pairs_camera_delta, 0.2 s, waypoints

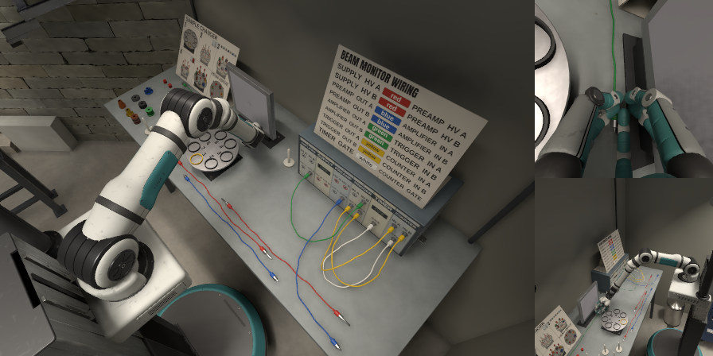R -78 -194 1380, -10 -18 98, 99 10 12, 14, tips 0 -15 146, 14 -4 147, 9 12 147, -9 12 146, -14 -4 147. Base. Camera 1064, -7 -56 -82

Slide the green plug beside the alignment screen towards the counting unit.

position x=-6 y=-2 z=+12 rotation rx=+0.2 ry=+0.1 rz=+0.0 grip=-1 thumb thumb_x=+0 thumb_y=+0 thumb_z=+1 index index_x=+0 index_y=+0 index_z=+0 middle middle_x=+0 middle_y=+0 middle_z=+0 ring ring_x=+0 ring_y=+0 ring_z=+1 little little_x=+0 little_y=+0 little_z=+1 | base forward=+0 left=+0 turn_left=+0.0
